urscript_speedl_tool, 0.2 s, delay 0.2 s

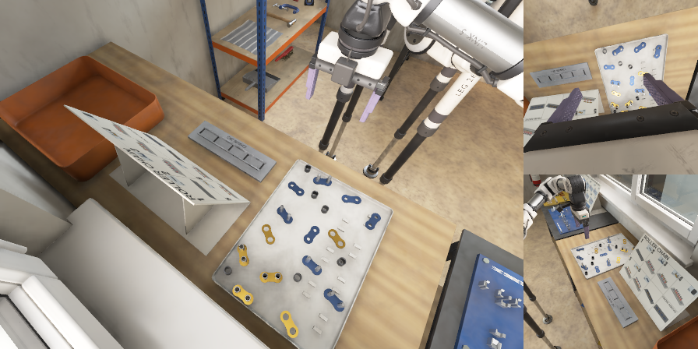R 155 356 382, 0 100 0, 85 0 -53, 110. Base. Camera 1473, 0 86 51, 100 0 0

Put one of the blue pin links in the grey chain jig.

speedl(in_tool([0.000, 0.000, 0.000, 0.00, 0.00, 0.00]), a=5)
rq_move(0)
set_base([0.043, 0.083, -0.10])
